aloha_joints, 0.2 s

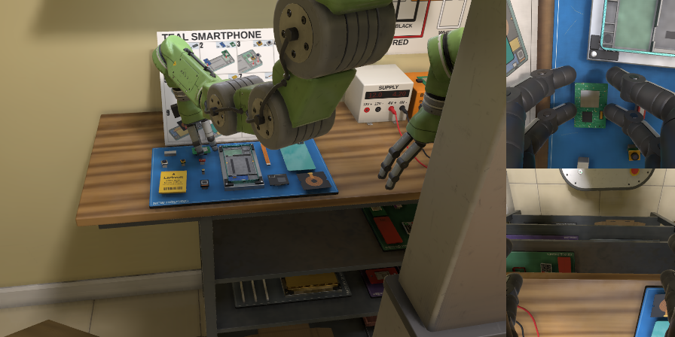R joints -37 -68 77 108 106 164 53, 237 -80 139, 0 0 -100, 0 100 0, 126, tips 18 -74 147, 18 74 147, -18 74 147, -18 -74 147. L joints 20 26 30 37 57 -122 26, 593 320 34, 1 -26 -97, -100 -3 0, 24, tips 18 20 147, 18 -20 147, -18 -20 147, -18 20 146. Torso joints 717. Camera -478 405 691, 81 -16 -56, -18 -98 2
[0.352, 0.462, 0.532, 0.654, 0.991, -2.136, 0.446, 0.19, 0.018, 0.020, 0.147, 0.018, -0.020, 0.147, -0.018, -0.020, 0.147, -0.018, 0.020, 0.146, -0.644, -1.181, 1.351, 1.888, 1.852, 2.854, 0.925, 1.00, 0.018, -0.074, 0.147, 0.018, 0.074, 0.147, -0.018, 0.074, 0.147, -0.018, -0.074, 0.147, 0.717]

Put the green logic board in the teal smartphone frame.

[0.352, 0.463, 0.531, 0.653, 0.991, -2.136, 0.445, 0.11, 0.018, 0.016, 0.147, 0.018, -0.015, 0.147, -0.018, -0.014, 0.147, -0.018, 0.015, 0.146, -0.643, -1.181, 1.352, 1.887, 1.852, 2.854, 0.925, 1.00, 0.018, -0.074, 0.147, 0.018, 0.074, 0.147, -0.018, 0.074, 0.147, -0.018, -0.074, 0.147, 0.717]
